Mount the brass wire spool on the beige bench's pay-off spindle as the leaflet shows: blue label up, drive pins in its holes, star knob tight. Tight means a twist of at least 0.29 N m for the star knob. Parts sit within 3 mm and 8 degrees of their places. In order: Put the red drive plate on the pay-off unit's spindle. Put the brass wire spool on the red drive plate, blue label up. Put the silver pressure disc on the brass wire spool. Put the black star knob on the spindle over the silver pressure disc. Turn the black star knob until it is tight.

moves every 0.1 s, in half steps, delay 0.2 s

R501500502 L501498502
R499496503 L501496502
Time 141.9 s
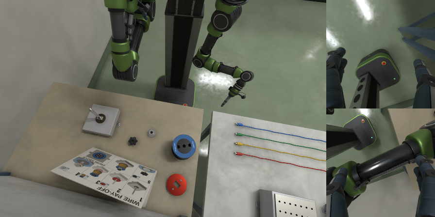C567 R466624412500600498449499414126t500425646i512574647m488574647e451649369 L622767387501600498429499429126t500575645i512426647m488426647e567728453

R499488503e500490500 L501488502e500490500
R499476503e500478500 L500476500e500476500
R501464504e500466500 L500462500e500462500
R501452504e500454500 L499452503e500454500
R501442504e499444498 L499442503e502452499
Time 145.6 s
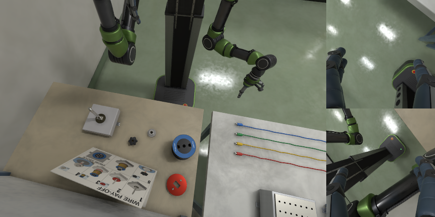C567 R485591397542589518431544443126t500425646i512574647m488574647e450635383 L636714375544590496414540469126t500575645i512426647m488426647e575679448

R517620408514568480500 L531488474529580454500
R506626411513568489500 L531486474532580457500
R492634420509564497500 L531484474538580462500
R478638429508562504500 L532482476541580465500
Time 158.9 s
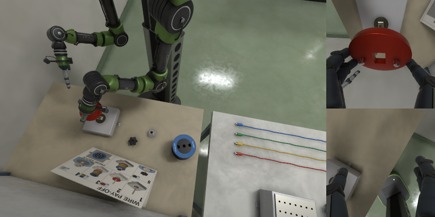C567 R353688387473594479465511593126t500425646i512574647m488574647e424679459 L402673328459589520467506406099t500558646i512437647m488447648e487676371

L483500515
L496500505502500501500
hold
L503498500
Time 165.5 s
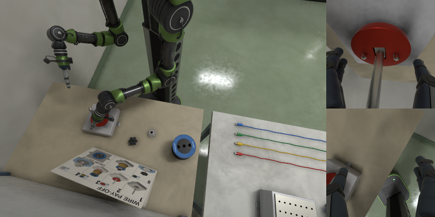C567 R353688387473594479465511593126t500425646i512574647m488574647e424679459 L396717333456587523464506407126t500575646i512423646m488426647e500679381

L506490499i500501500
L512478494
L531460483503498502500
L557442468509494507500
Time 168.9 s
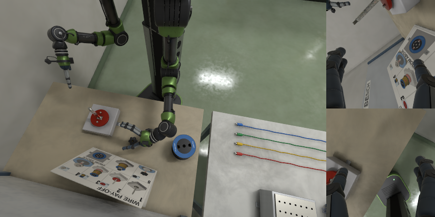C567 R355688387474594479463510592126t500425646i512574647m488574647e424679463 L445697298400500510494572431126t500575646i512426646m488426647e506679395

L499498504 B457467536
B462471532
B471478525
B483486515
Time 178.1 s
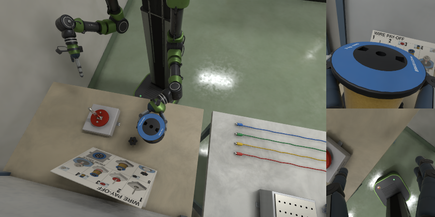C567 R365688405477594474448511585126t500425646i512574647m488574647e421679489 L481673302476507403403490524104t500558646i512438646m488437646e514678438

L416448532497558503500
L415450533496558504500
L412452536494558503500
L406454539494556503500
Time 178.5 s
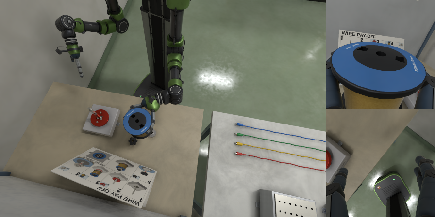C567 R365688404477594474448511585126t500425646i512574647m488574647e421679489 L463667308440506420420490559103t500558646i512438646m488436646e514679428

L399454540496556501500
L391456543497554503500
L386456546497552503500
L378458550497548500500
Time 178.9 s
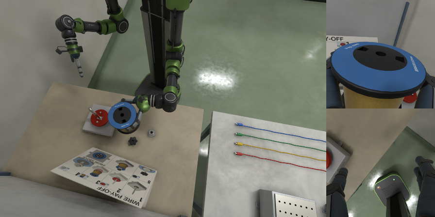C567 R365688404477594474448511585126t500425646i512574647m488574647e421679489 L446663314416503445445491583103t500558646i512438646m488436646e512678415

L372458552497544500500
L368460554497538500500
L371462554497532500500
L383466549497524500500
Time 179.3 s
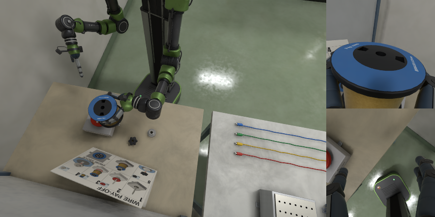C567 R365688404477594474448511585126t500425646i512574647m488574647e421679489 L424658322404502473473491596103t500558646i512438646m488436646e506675403

L401472543499516501500
L432478532
L458484522500504500500
L484484512
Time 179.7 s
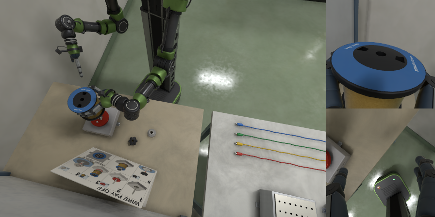C567 R365688405478594474448511585126t500425646i512574647m488574647e421679489 L401655331401501490490492599103t500558646i512438646m488436646e497671396

hold
hold
hold
hold
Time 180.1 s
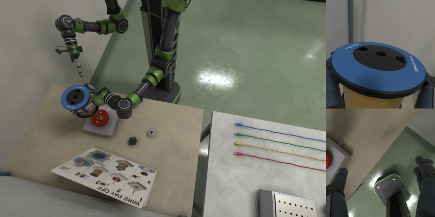C567 R365688405478594474448511585126t500425646i512574647m488574647e421679489 L395655333400501492492491599103t500558646i512438646m488436646e495671396

L501484504497500497500
hold
L501488507
L502494509
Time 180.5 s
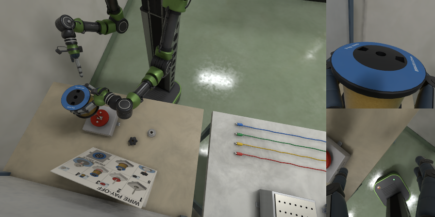C567 R365688405478594474448511585126t500425646i512574647m488574647e421679489 L395655333400501491491492599103t500558646i512438646m488436646e495671396

L501504510497500500500
L497512511
L497520511
L500524508
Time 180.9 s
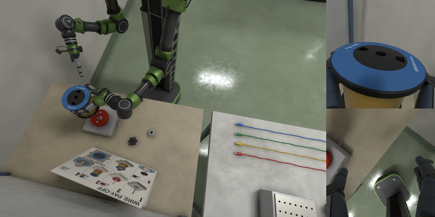C567 R365688405478594474448511585126t500425646i512574647m488574647e421679489 L395657334400501491491493599103t500558646i512438646m488436646e495671396

L503526506
L504528504
L504534504
L504546504
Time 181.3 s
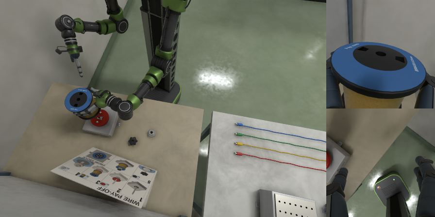C567 R365688405478594474448511585126t500425646i512574647m488574647e421679489 L394664334400501491491493599103t500558646i512438646m488436646e495671397

L504560504
L504570504
L504576504
L503576503
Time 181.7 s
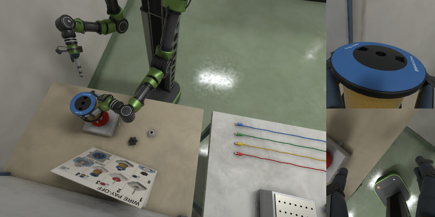C567 R365688405478594474448511585126t500425646i512574647m488574647e421679489 L394674334400501491491493599103t500558646i512438646m488436646e495671397

L501564504
L501546504
L501526504497498500500
L501514504
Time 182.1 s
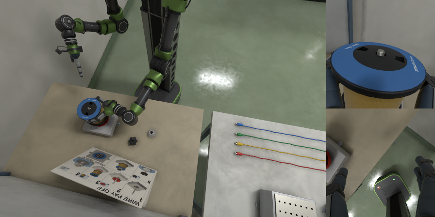C567 R365688405478594474448511585126t500425646i512574647m488574647e421679489 L394690334400501492491493599103t500558646i512438646m488436646e494670395

L501508504
L501506504
L501504504
L501500504
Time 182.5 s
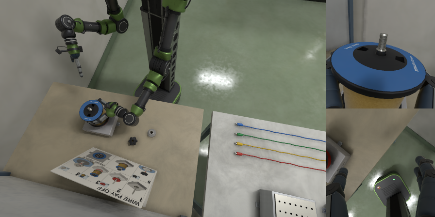C567 R365688405478594474448511585126t500425646i512574647m488574647e421679489 L394697334400500491491493599103t500558646i512438646m488436646e493669394

L501494504
hold
hold
hold
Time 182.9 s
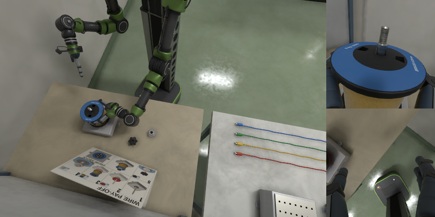C567 R365688405477594474448511585126t500425646i512574647m488574647e421679489 L395699334400500491491493599103t500558646i512438646m488436646e492669393

L501488504
hold
L501488504499500499500
hold
L501498504499500501500t500485502i500515502m500515503
Lt500497501i500502501m500503501
Lt500501500i500499500m500499500
L501500504t500502500i500498500m500498500
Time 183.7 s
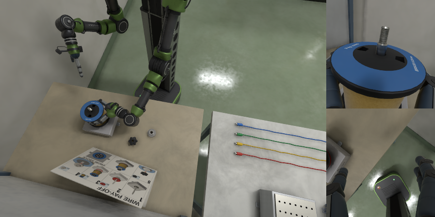C567 R365688405478594474448511585126t500425646i512574647m488574647e421679489 L395699334400500491491493599104t500558646i512438646m488436646e492669392

Lt500503500i500497500m500497500
L503500503t500508500i500495500m500495500
Lt500516500i500494502m500493501
Lt500515499i500492501
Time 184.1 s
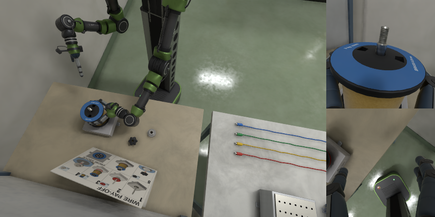C567 R365688405477594474448511585126t500425646i512574647m488574647e421679489 L394699335400499491491493599110t500561646i512435646m488432646e492668391

Li500492500
Lt500501500i500496499
Lt500498500
Li500503501
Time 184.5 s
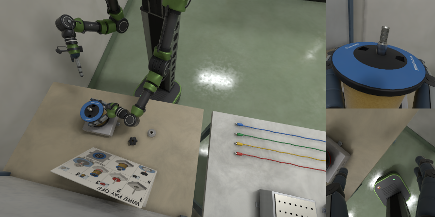C567 R365688405477594474448511585126t500425646i512574647m488574647e421679489 L395699334400499491491493599126t500577645i512422646m488425646e492668391

L503498506t500499500i500503501m500501500
Li500503501
L504498504i500504501
Li500504501
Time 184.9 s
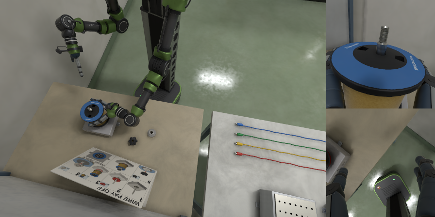C567 R365688405477594474448511585126t500425646i512574647m488574647e421679489 L395699334400499491491493599126t500575645i512422645m488426646e492668392

L508498503499500499500
L520498504i500502501
L541496507i500502501
L567496509
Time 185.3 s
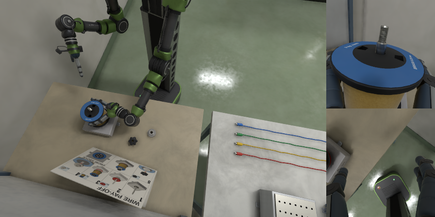C567 R365688405477594474448511585126t500425646i512574647m488574647e421679489 L395699335400500491491493599126t500576645i512426646m488426646e492668392

L586496509
L589496509i500499500
L576496507
L553496506
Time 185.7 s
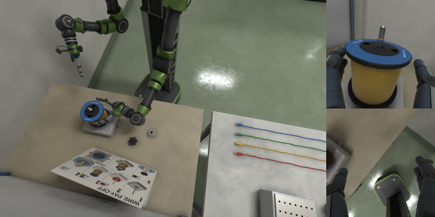C567 R365688405478594474448511585126t500425646i512574647m488574647e421679489 L405699336400500491491493599126t500576645i512427647m488426646e498672397

L534498505
hold
hold
L501498501
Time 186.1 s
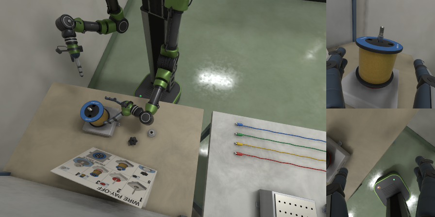C567 R365688405477594474448511585126t500425646i512574647m488574647e421679489 L416699337400500491491493599126t500576645i512426647m488426646e503674401

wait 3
L516500497503498497500t500497500i500503499m500503500
L533502489506494492500t500489500i500511499m500511500
L562504479514488482500t500488500i500511499m500512500
L585506472523480472500t500488500i500511500m500511500
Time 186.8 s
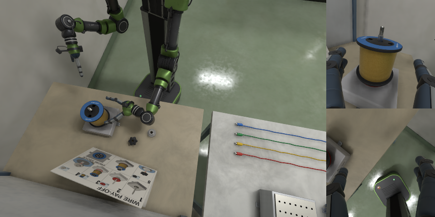C567 R365688405477594474448511585126t500425646i512574647m488574647e421679489 L417699337400500491491493599126t500575645i512426647m488427646e503674402

L595506469535470458500t500489500i500512500m500511500
L595506469543464449500t500488500i500512500m500512500
L584506471546458443500t500489500i500512500m500511500
L574506474547456439500t500489500i500512500m500511500
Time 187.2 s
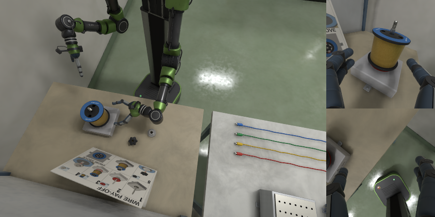C567 R365688405477594474448511585126t500425646i512574647m488574647e421679489 L431700331404518481478482596100t500559646i512442647m488442647e508676408

L565506477549456438500t500489500i500512500m500512500
L562506477549454438500t500489500i500510500m500511500
L561510475550454439500t500494500i500505500m500505500
L562514474550454439500i500503500m500502500
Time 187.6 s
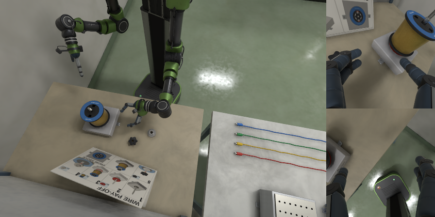C567 R365688405477594474448511585126t500425646i512574647m488574647e421679489 L445703326425558470445471579071t500545646i512457647m488457647e511677414

L565520471552454438500t500494499i500505499m500505499
L573526467549454438500t500486497i500511498m500511498
L581536465546458443500t500496500i500503500m500503500
L586546464540462451500t500504501i500497501m500497501
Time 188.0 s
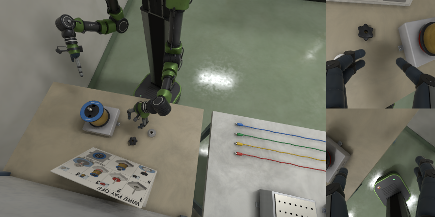C567 R365688405477594474448511585126t500425646i512574647m488574647e421679489 L456706322456586475420475554060t500539646i512463647m488462647e510676408

L575556470529472463500m500495501
L558558478517482477500
L535550488508492488500
L517534495
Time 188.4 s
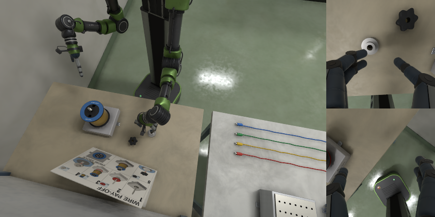C567 R365688405477594474448511585126t500425646i512574647m488574647e421679489 L471713316492600495404494526052t500535645i512466646m488466647e508673397

L506518500
hold
hold
hold
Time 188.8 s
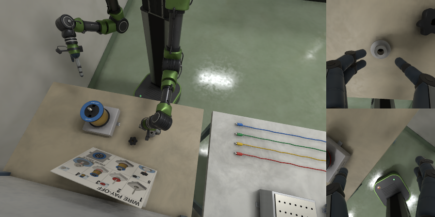C567 R365688405477594474448511585126t500425646i512574647m488574647e421679489 L477722313500600500402500521055t500537646i512464647m488464647e508672395

L501506501
L500512500
L500526500
L499534499
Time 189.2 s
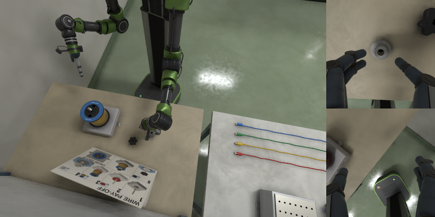C567 R365688405477594474448511585126t500425646i512574647m488574647e421679489 L477723313500600500402500521056t500537646i512464647m488464647e508672395

L499540501
L500536503
L500526503
L501516501
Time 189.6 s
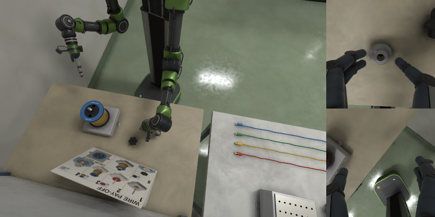C567 R365688405477594474448511585126t500425646i512574647m488574647e421679489 L477730313500600500402500521056t500537646i512464647m488464647e508672394

L501508501
hold
hold
hold
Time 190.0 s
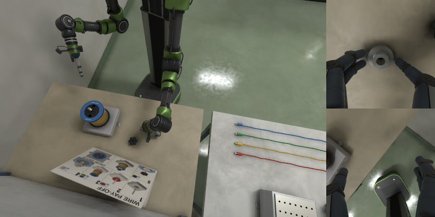C567 R365688405477594474448511585126t500425646i512574647m488574647e421679489 L477733313500600500402500521056t500537646i512464647m488464647e508672394

Lt500496500i500504500m500504500
Lt500488500i500512500m500512500
Lt500488500i500512500m500512500
Lt500488500i500512500m500512500
Lt500497499i500502499m500502499
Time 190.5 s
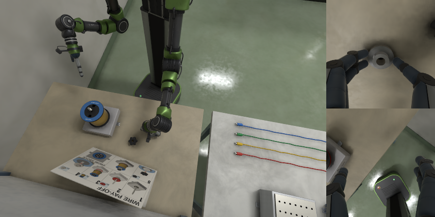C567 R365688405477594474448511585126t500425646i512574647m488574647e421679489 L477733313500600500402500521042t500530646i512471647m488471647e508672394

Lt500493497i500505498m500505498
Lt500487495i500510497m500510497
Lt500485495i500511497m500511497
hold
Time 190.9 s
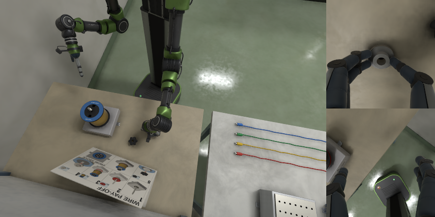C567 R365688405477594474448511585126t500425646i512574647m488574647e421679489 L477733313500600500402500521034t500526645i512475646m488474646e508672394

Lt500490497i500508498m500508498
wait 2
L500480503
L497458503
L486420505
L472390511
L452370516t500489497i500509498m500509498
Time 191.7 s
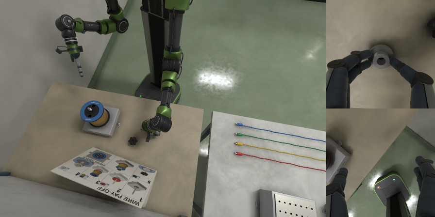C567 R365688405477594474448511585126t500425646i512574647m488574647e421679489 L477730313500600500402500521034t500525645i512475646m488474647e508672395

L435368520t500487496i500510497m500510497
L419376524t500486495i500511497m500512497
L406386527
L392402529
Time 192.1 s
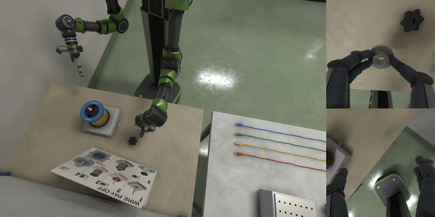C567 R365688405477594474448511585126t500425646i512574647m488574647e421679489 L470709315500600499402500521034t500525645i512474647m488474647e506672394

L379416533
L371430535
L368438538
L363446539
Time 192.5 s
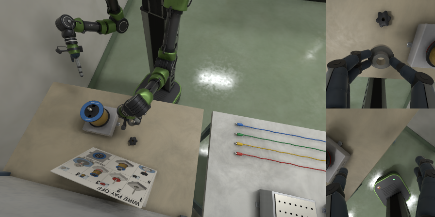C567 R365688405477594474448511585126t500425646i512574647m488574647e421679489 L454693319500600499402500521034t500525645i512474647m488474647e498669390

L363450539
L360454539
L366456539
L378462537
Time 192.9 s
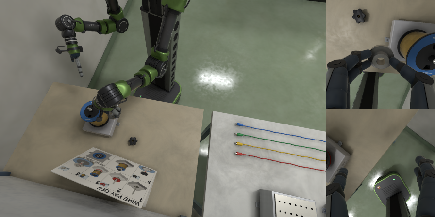C567 R365688405477594474448511585126t500425646i512574647m488574647e421679489 L426681326500600500402500521034t500525645i512474647m488474647e486664387

L396472531
L426484523
L454494514
L478498509
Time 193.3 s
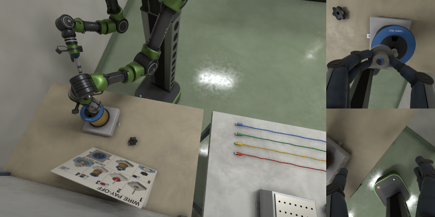C567 R365688405477594474448511585126t500425646i512574647m488574647e421679489 L403674332500600500402500521034t500525645i512474647m488474647e473657385

hold
hold
hold
hold
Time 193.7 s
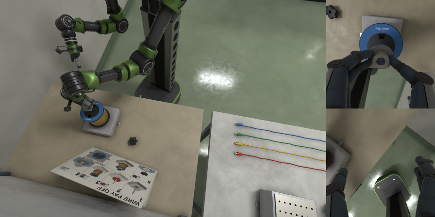C567 R365688405477594474448511585126t500425646i512574647m488574647e421679489 L397674334500600500402500521034t500525645i512474647m488474647e469655385

hold
L503498500
L506498500
hold
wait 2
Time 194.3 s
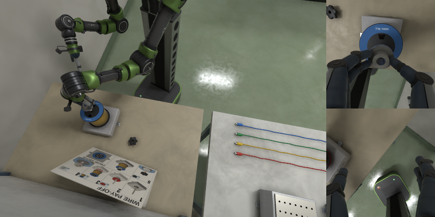C567 R365688405478594474448511585126t500425646i512574647m488574647e421679489 L397674334500600500402500521034t500525645i512474647m488474647e470655385

L500504500501500499500
L499510499
L500518497501500499500
L501524499501500499500
L501530499
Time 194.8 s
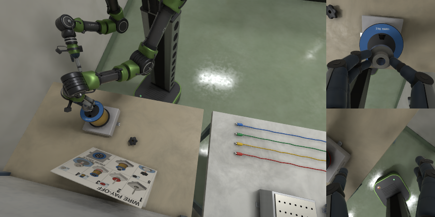C567 R365688405477594474448511585126t500425646i512574647m488574647e421679489 L397675334500600500402500521034t500525645i512474647m488474647e470655385

L501530501
L501530501
L503530503
L503528500
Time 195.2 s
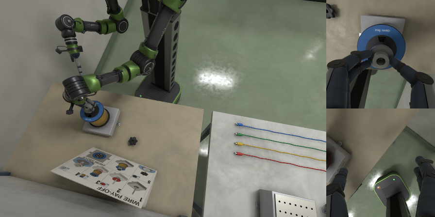C567 R365688405477594474448511585126t500425646i512574647m488574647e421679489 L397680333501600501402501521034t500525645i512474647m488474647e470656386

L504528502
L503520500
L501514501
hold
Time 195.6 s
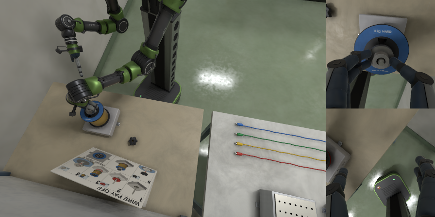C567 R365688405478594474448511585126t500425646i512574647m488574647e421679489 L397685333501600501402501521034t500525645i512474647m488474647e471657387

hold
hold
Lt500486496m500511497
Lt500493498i500505498m500505498
Lt500507501i500493500m500493500
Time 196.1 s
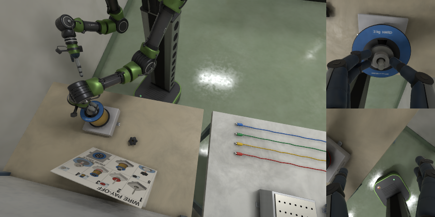C567 R365688405478594474448511585126t500425646i512574647m488574647e421679489 L397687333501600501402501521034t500525645i512474647m488474647e472658387

Lt500517501i500485500m500485500
Lt500518501i500484500m500484500
hold
hold
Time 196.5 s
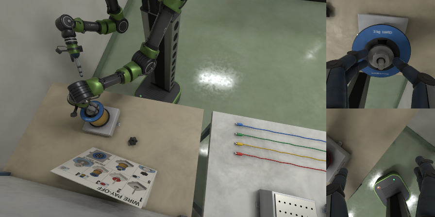C567 R365688405477594474448511585126t500425646i512574647m488574647e421679489 L397687333501600501402501521046t500531646i512469647m488468647e472658387

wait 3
L503496500
hold
L501492501
L503480503
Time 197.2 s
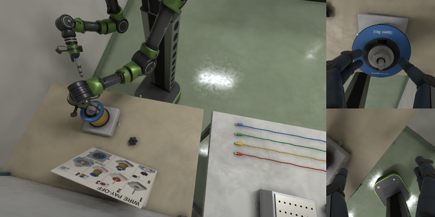C567 R365688405478594474448511585126t500425646i512574647m488574647e421679489 L397687333501600501402501521068t500543646i512458646m488458646e472658387

L506460500
L522434486499498501500
L544420468496494501500
L578446449490490501500
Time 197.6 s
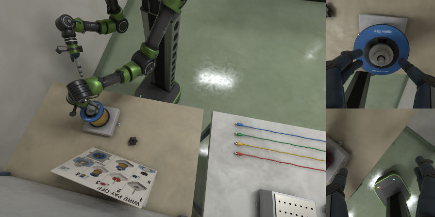C567 R365688405478594474448511585126t500425646i512574647m488574647e421679489 L397684333501600501402501521068t500543646i512458646m488458646e471657387

L600488438487486501500
L613534434484482501500
L613562437482480500500
L606582445480478502500
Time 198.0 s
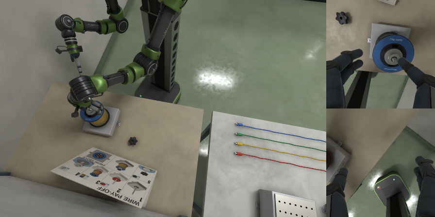C567 R365688405478594474448511585126t500425646i512574647m488574647e421679489 L408675325500600496401501516068t500543646i512458646m488458646e475658384

L601592450480478502500
L595600456480482502500
L591606461484486501500
L586610464487490501500
